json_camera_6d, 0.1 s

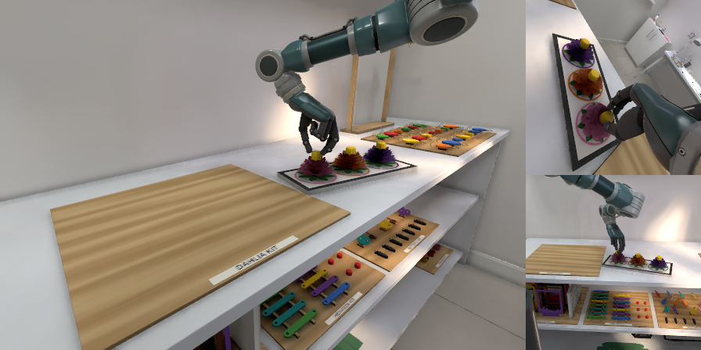R 134 -66 675, 2 94 35, 96 9 -28, 21, tips 15 29 124, 24 66 125, 6 64 125, -10 43 56, -22 42 51. Base. Camera 261, -2 -94 -35
{"arm": {"position": [0.134, -0.066, 0.675], "rotation": [0.295, -0.336, 0.894, 0.955, 0.085, -0.283], "gripper": 0.021, "thumb": [0.015, 0.029, 0.124], "index": [0.024, 0.066, 0.125], "middle": [0.006, 0.064, 0.125], "ring": [-0.010, 0.043, 0.056], "little": [-0.022, 0.042, 0.051]}, "base": [0.000, 0.000, 0.000]}

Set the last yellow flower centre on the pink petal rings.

{"arm": {"position": [0.134, -0.065, 0.675], "rotation": [0.294, -0.336, 0.895, 0.955, 0.085, -0.283], "gripper": 0.036, "thumb": [0.015, 0.020, 0.124], "index": [0.024, 0.072, 0.125], "middle": [0.006, 0.073, 0.125], "ring": [-0.010, 0.042, 0.059], "little": [-0.022, 0.041, 0.054]}, "base": [0.000, 0.000, 0.000]}
